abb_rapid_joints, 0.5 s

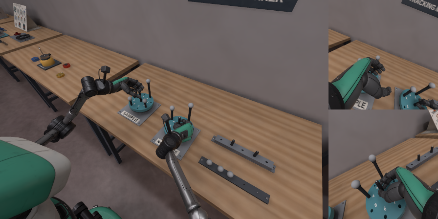R joints 117 55 -96 113 -144 56 -40, 680 -126 88, 56 62 -56, 74 -67 0, 7, tips 15 35 124, 24 57 125, 6 56 126, -10 43 56, -22 41 51. L joints 81 31 -30 109 39 -85 94, 657 93 199, 42 -70 -58, -85 -52 1, 52, tips 15 -14 125, 21 -80 126, 4 -81 125, -12 -81 122, -27 -83 109. Torso joints 112. Base. Camera 273 -346 652, 56 43 -71, 59 -81 -3
T_ROB_R: MoveAbsJ [116.5,55.0,-95.6,113.1,-143.6,56.3,-40.4], vmax, fine, tool0;
T_ROB_R: g_MoveTo 6.6;
T_ROB_R: Set_thumb [15.1,34.6,124.1];
T_ROB_R: Set_index [23.6,56.6,125.2];
T_ROB_R: Set_middle [6.4,55.8,125.6];
T_ROB_R: Set_ring [-10.3,42.7,55.7];
T_ROB_R: Set_little [-21.8,41.5,50.6];
T_ROB_L: MoveAbsJ [80.6,31.1,-30.1,108.8,38.8,-84.8,94.1], vmax, fine, tool0;
T_ROB_L: g_MoveTo 51.6;
T_ROB_L: Set_thumb [15.0,-13.8,124.6];
T_ROB_L: Set_index [20.9,-80.2,125.5];
T_ROB_L: Set_middle [4.1,-80.6,125.1];
T_ROB_L: Set_ring [-12.4,-80.8,121.6];
T_ROB_L: Set_little [-27.0,-83.2,108.8];
Set_torso [112.4];
Set_base [0.0,0.0,0.0];

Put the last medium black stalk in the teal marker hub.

T_ROB_R: MoveAbsJ [118.6,57.8,-97.4,115.0,-142.9,55.2,-40.5], vmax, fine, tool0;
T_ROB_R: g_MoveTo 12.4;
T_ROB_R: Set_thumb [14.9,31.1,124.5];
T_ROB_R: Set_index [24.0,59.2,125.6];
T_ROB_R: Set_middle [6.5,59.4,125.9];
T_ROB_R: Set_ring [-10.6,42.2,56.0];
T_ROB_R: Set_little [-21.5,41.5,50.7];
T_ROB_L: MoveAbsJ [81.0,31.0,-30.0,108.8,38.9,-85.1,94.1], vmax, fine, tool0;
T_ROB_L: g_MoveTo 51.7;
T_ROB_L: Set_thumb [15.1,-13.5,124.6];
T_ROB_L: Set_index [20.9,-80.1,126.0];
T_ROB_L: Set_middle [4.1,-79.9,125.8];
T_ROB_L: Set_ring [-12.4,-81.2,121.6];
Set_torso [111.0];
Set_base [-0.1,0.0,0.0];
